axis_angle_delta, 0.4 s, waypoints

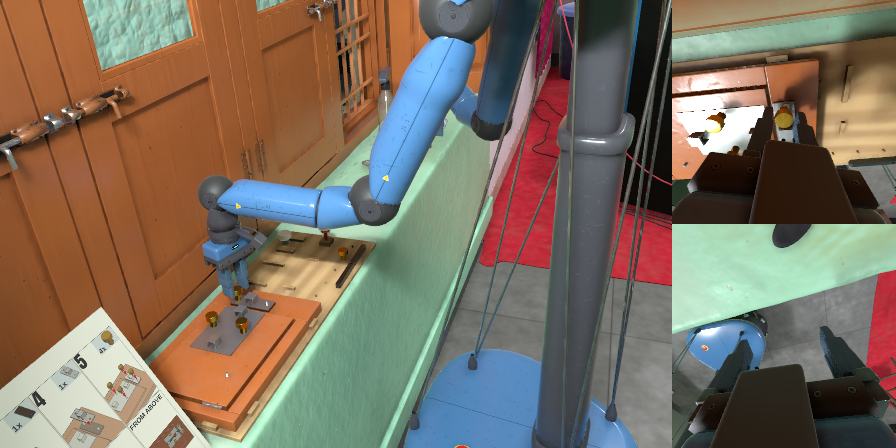R 379 -481 133, 0 0 -100, 0 -100 0, 94. L 534 331 74, 0 0 -100, -20 -98 0, 30. Base. Camera -230 1166 791, 45 -76 -47, -88 -47 -9

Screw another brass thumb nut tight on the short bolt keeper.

right position: 0.0 0.0 0.0
left position: -0.1 0.0 0.0; rotation: 0.00 0.00 1.00 54.9
base: 0.0 0.0 0.0
